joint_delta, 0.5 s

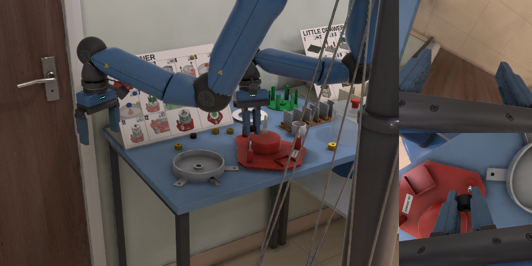R joints -37 -8 110 16 -107 79, 275 7 114, -22 16 -96, 60 80 0, 20. L joints 23 18 93 0 -110 -23, 499 397 177, 0 0 -100, 0 100 0, 94. Torso joints 796. Base. Camera -515 1176 749, 59 -69 -42, -76 -65 -1

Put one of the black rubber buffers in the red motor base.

R510498535342500574481 L500500499500501500500 B500500500
